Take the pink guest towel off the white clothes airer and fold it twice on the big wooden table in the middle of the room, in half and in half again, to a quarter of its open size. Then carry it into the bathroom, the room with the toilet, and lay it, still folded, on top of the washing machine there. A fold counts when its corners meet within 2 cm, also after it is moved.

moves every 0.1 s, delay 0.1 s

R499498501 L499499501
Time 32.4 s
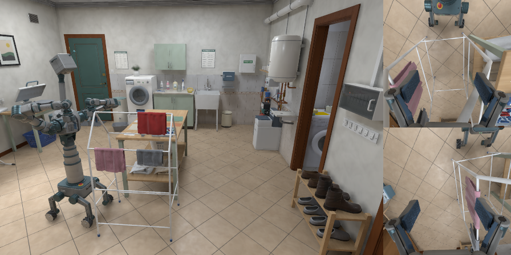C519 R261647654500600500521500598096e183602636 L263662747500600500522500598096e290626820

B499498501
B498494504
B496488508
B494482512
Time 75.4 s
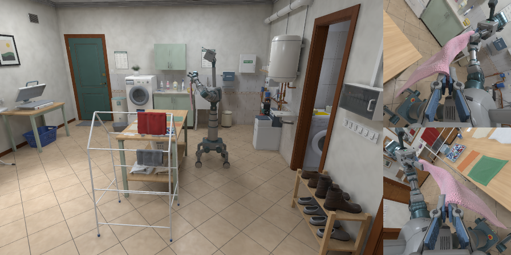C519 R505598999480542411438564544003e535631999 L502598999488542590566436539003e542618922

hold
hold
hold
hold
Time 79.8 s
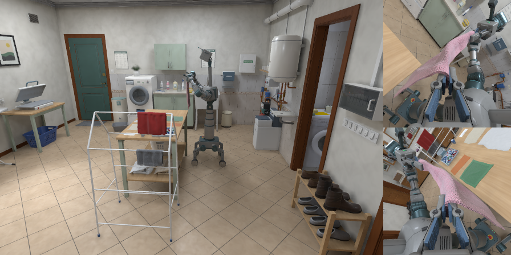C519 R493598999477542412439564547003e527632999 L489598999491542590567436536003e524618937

hold
hold
hold
hold
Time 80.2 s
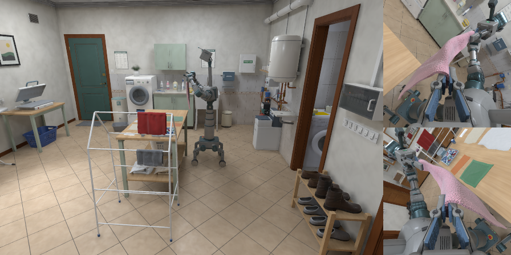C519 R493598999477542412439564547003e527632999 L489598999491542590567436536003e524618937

hold
hold
hold
hold
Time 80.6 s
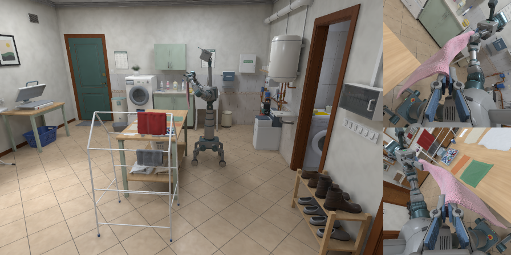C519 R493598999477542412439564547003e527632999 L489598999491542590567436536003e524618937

hold
hold
hold
hold
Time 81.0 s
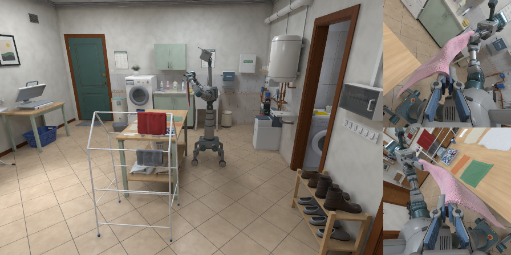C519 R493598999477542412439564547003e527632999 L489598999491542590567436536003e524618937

hold
hold
hold
hold
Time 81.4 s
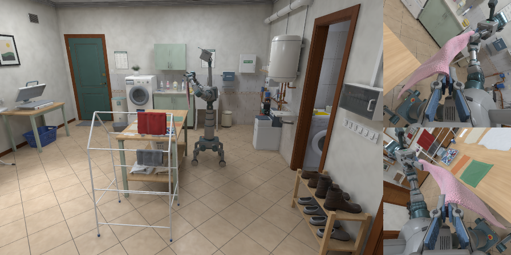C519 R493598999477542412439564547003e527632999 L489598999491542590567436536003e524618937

hold
hold
hold
hold
hold
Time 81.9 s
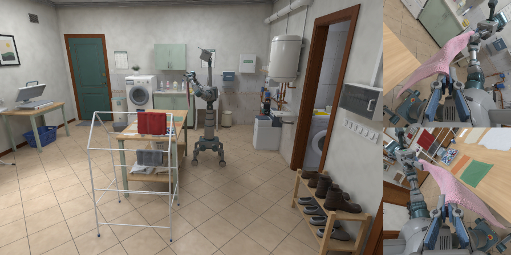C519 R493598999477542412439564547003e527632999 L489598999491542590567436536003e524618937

hold
hold
R501506501499501498500 L501506501500499498500
R500515502499502496500 L501515502500498496500
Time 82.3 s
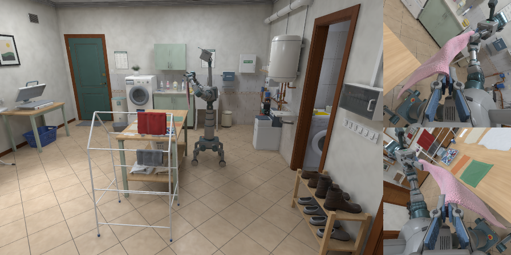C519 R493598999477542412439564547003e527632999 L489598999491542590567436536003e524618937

R499528503498503493500 L500529502501496493500
R498541504498504490500 L498541503501494489500
R497547504497505488500 L497546504501494487500
R494546505497507487500 L494547504501493487500
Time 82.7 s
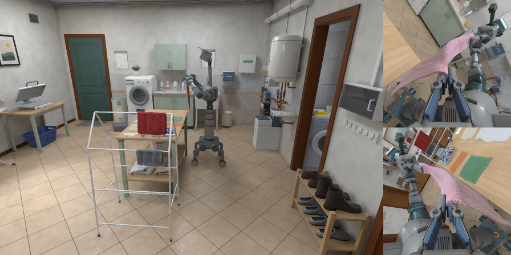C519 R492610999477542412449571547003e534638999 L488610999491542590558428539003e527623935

R484538505498508487500 L484539503500492487500
R472528504498509487500 L472528503500491487500
R459519503499510488500 L459518503500490488500e482495509
R451513504499511488500 L452512503499488489500
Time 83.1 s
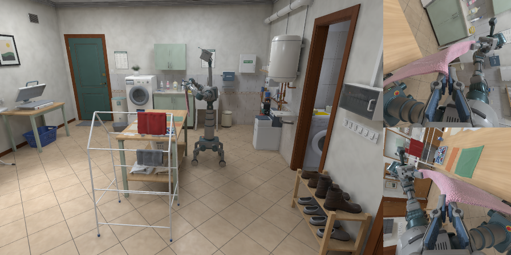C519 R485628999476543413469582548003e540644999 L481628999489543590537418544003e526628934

R449509504499512489500 L449509503499488489500
R450508504499512489500 L449508503500488489500
R449508503500512489500 L449508503500487489500
R449510503500513489500 L449509503499488489500
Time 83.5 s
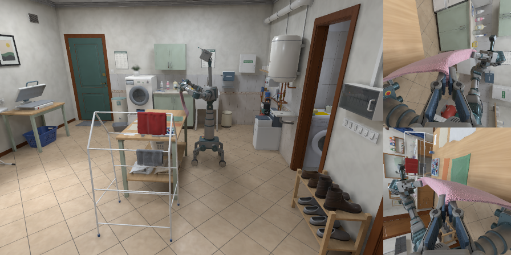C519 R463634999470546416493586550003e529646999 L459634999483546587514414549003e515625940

R453515503500512491500 L452515503498489491500e475492521
R456520504501510493500e480501486 L456521503498490493500
R459526504502509495500 L459526502498491495500
R461531503503508497500 L461531502497492497500
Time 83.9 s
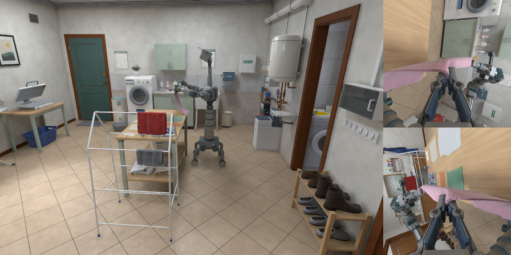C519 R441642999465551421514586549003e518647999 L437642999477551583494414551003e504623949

R462534503503507497500 L462533502497492498500
R463534504503507497500 L462533501497492498500
R462534504503508498500 L462535501497493497500
R462534504503508498500 L462534501497493497500
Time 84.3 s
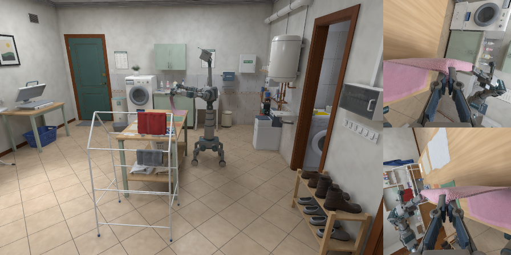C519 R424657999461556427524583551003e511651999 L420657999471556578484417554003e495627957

R462534504503508497500 L461534501496492498500
R463533504504507497500 L462533501496492498500
R466533504504507497500 L465533501497493498500
R473531504503505498500 L472530500497495498500
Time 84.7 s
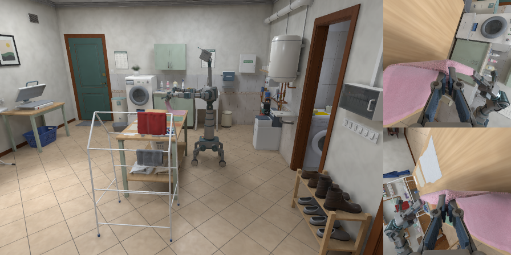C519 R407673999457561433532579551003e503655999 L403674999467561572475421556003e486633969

R495523503503500499500 L495522498497500499500
R520514501502495499500 L520514496498505500500
R540507501501490500500 L539508494499509501500
R549505499500488500500 L548505494500512500500
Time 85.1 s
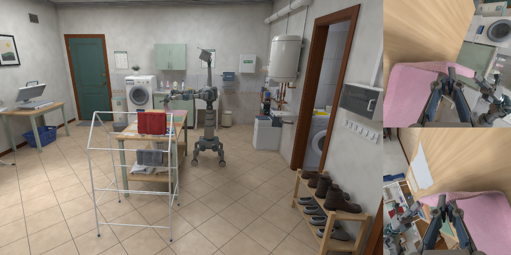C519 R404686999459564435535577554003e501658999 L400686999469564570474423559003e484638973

R549508499500488500500 L549508495500512500500e513505478
R544511499500489500500 L545511496500510500500e514506480
R544513498500490500500 L543513496500510500500e513508482
R544513498500490500500 L543513496501510500500e514509483
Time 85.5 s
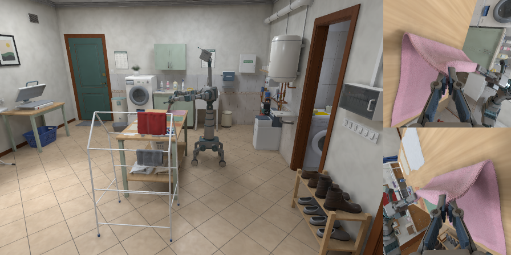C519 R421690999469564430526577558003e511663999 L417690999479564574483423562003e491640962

R544514498500490500500 L544513496501510500500
R543513497499491500500 L543512497500509500500
R542515497499491500500 L542515497500509500500
R539514498499491500500 L539515497501509500500
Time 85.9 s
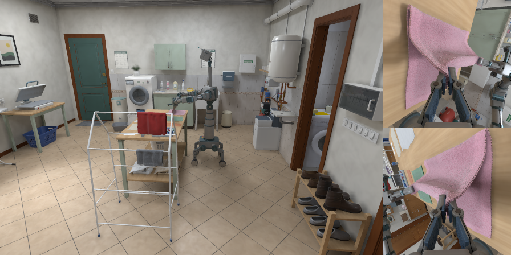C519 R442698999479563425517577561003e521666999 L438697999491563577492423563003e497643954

R535515498500491500500 L535516497501509500500
R530516498500492500500 L530517498501508500500
R526517498499493500500 L525517499501507500500
R522517498499494500500 L522517499501506500500
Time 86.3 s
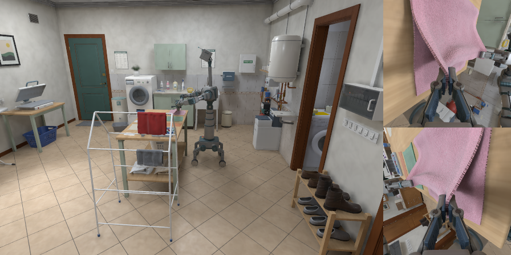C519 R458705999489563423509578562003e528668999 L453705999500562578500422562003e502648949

R516512499499495500500 L516512499500505500500
R509507500500497500500 L510506499
R504502500 L505502500
L502500500500501501500
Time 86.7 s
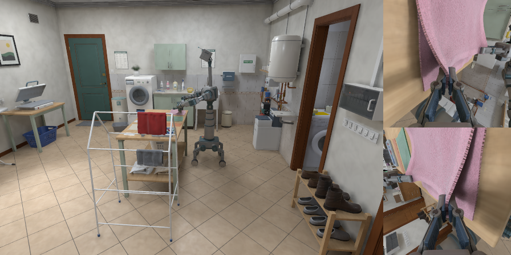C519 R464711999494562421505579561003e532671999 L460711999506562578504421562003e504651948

hold
hold
R503500499 L503499499
R505501499500499501500 L505501498
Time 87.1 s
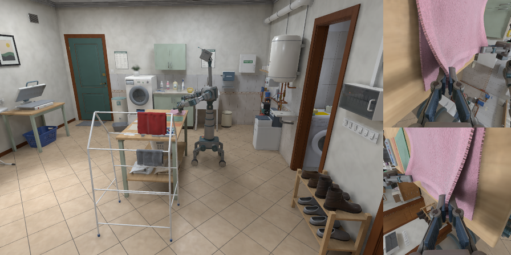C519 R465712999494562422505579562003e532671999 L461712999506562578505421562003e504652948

R509503498 L510503497500499500500
R513505498 L514505495
R515507497499499500500 L515506494
R514506497 L514506495
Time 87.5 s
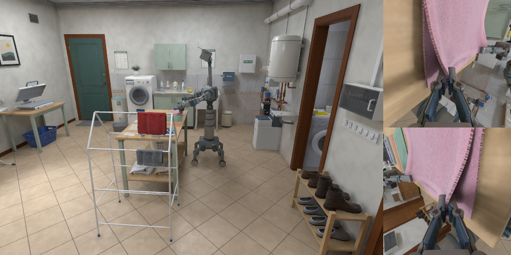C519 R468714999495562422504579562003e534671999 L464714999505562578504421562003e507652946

R510504498500499501500 L511504496
R506502499500499501511 L507502497500499500511
R504500500500500500500
hold
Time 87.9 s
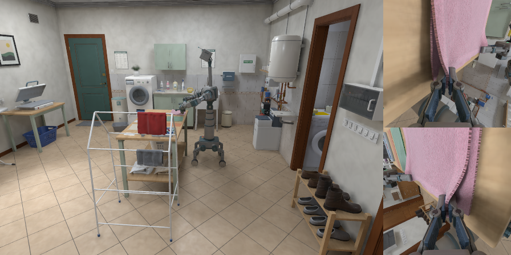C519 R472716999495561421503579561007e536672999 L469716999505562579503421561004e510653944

hold
hold
hold
hold
R501497501 L501497499
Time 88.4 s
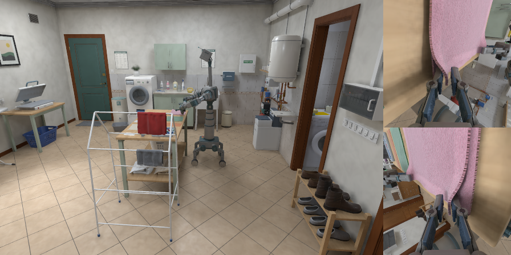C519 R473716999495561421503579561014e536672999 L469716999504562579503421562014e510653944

R501496503 L501496497
R501495510 L501495490
R501494516500500500516 L500494483500500500516
R502489520 L500490480
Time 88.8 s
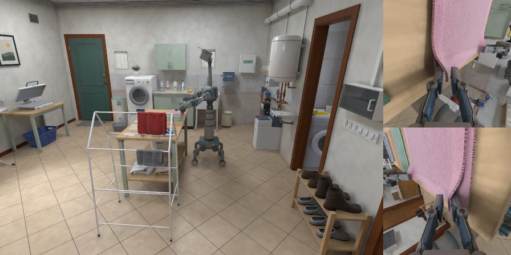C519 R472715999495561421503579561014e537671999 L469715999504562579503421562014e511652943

R502484520501500500520 L500484481500500500520
R496476516503500500500 L501476490498501500500
R487472511507499500505 L501471502495501500505e496483500
R473477506513499499500 L501476520491500500500
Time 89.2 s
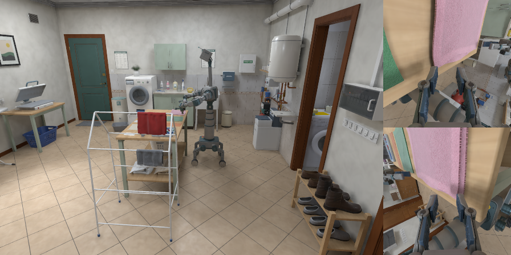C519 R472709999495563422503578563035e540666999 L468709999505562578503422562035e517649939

R461486502518500498505e454490481 L502484535486500500505
R455491499522501498500 L502488543484500501500
R453492499524500499505 L502489545483500501505
R453492499524500499500 L503489545483500501500e453468552
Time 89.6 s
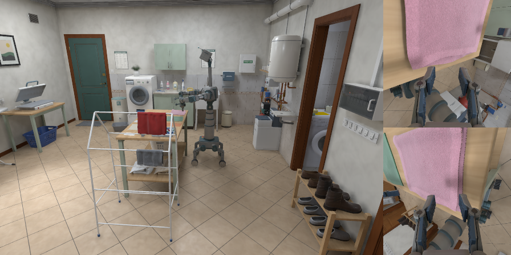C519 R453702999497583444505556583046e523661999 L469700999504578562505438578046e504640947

R453492499523501499500 L504490545484500501503
R455493498523501500500 L504491546483500501500
R461495497521500500500 L502494546483500501500
R474501496515500500500 L501501546482500501500
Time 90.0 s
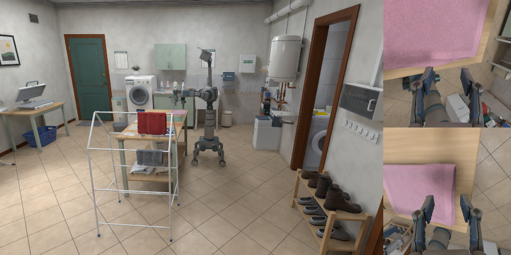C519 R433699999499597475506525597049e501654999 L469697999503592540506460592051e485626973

R485506494508500501500 L501507547481500501505
R494511494504500501500 L500512547481500501500
R499512494 L499515545481500501500
R501513493 L499516543481500501500
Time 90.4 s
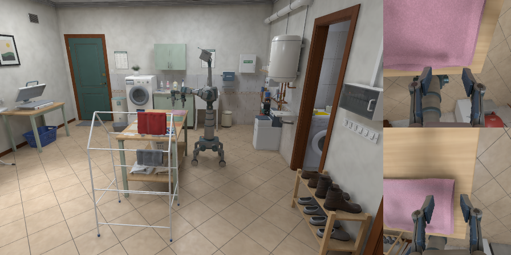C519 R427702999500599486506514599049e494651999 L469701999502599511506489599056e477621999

R502512493 L499515540482500501500
R502508494 L500510529488500501500
R501504495 L501505516493500501500
L500502505
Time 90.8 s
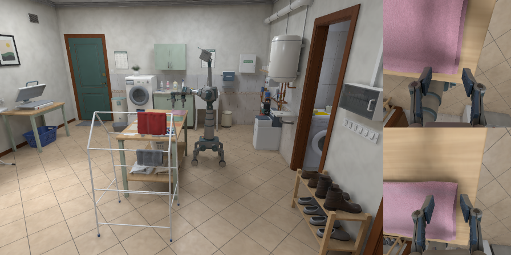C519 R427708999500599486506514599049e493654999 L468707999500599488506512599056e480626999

hold
hold
hold
hold
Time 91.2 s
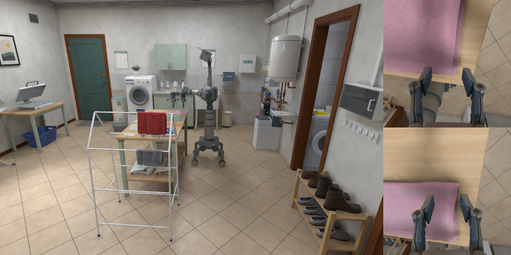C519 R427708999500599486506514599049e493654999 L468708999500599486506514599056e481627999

hold
hold
L500498498
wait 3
R503501500 L502502499
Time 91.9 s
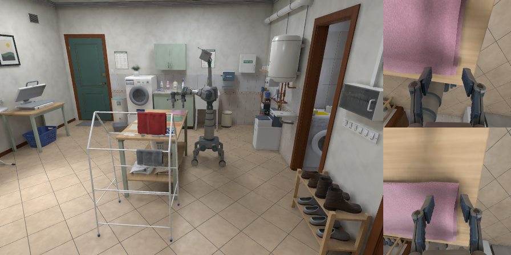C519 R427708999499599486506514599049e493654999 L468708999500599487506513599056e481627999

R504505501 L502506499
R506512501 L502512499
R508516502 L502516499
R507517502 L502518499
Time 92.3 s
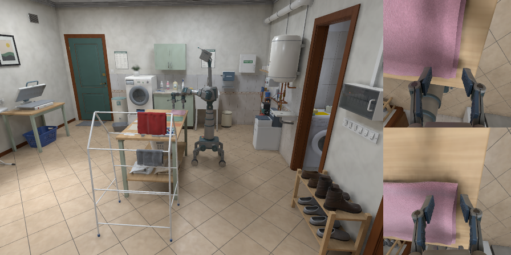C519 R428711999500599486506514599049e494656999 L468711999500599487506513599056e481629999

R504515501500500500496 L501516499500500500494
R502511499 L501511499
R502508499 L501508499
L501504499500500500500e502502505
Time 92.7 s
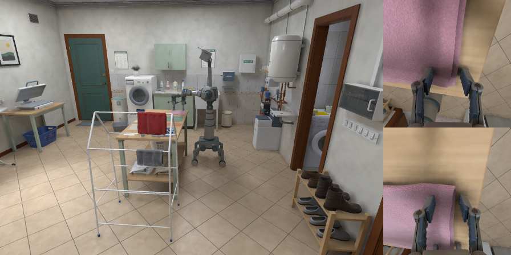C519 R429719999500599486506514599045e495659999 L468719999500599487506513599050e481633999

Le502500505
hold
R502502499500500500491 L501500498500500500489
hold
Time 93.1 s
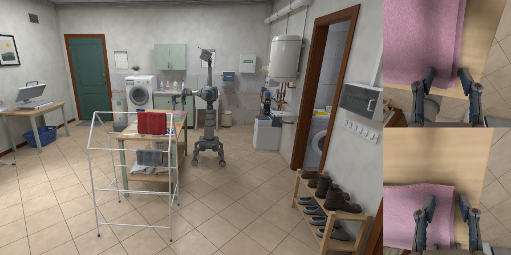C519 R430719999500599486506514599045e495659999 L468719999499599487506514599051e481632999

hold
R501503498500500500497
hold
hold
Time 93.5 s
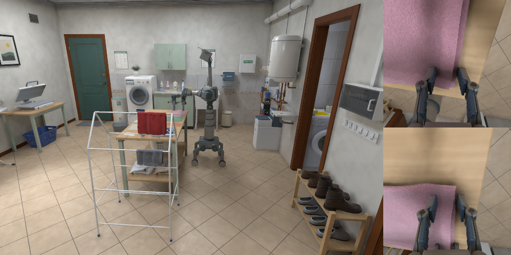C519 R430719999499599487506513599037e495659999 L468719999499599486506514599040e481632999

R501502498500500500490 L500501499500500499490
hold
hold
L501501498500500500495
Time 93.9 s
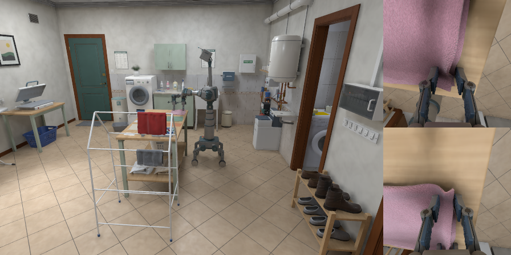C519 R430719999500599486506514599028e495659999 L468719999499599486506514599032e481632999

R501502500500500500500 L501501499
hold
hold
hold
R501502500501500500490 L501501500501500499490
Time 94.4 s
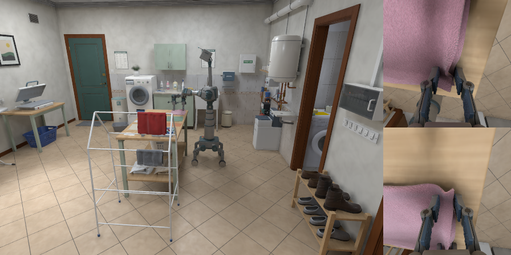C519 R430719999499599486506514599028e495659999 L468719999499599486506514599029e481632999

hold
L501501500501500500494
L501502500
R501503501501500500494 L501502500500500499495
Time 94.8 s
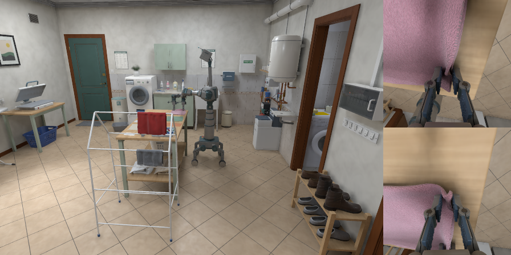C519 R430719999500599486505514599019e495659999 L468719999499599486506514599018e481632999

hold
R502503501501501500492
hold
R501503501501500500505
